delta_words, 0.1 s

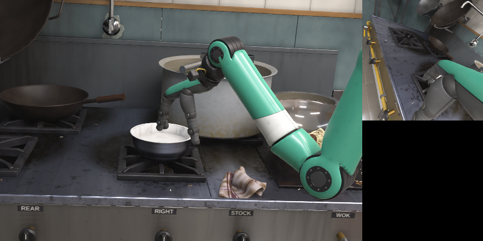R 17 433 1357, -2 100 1, -68 -2 73, 113, tips 21 -8 154, 30 124 155, 6 127 155. Camera 1442, 2 29 96, 100 -6 0

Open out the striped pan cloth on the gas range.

R right 23 down 5 away 14 tipaway 1 cw 6 close 6t500502499i500499499m500496499
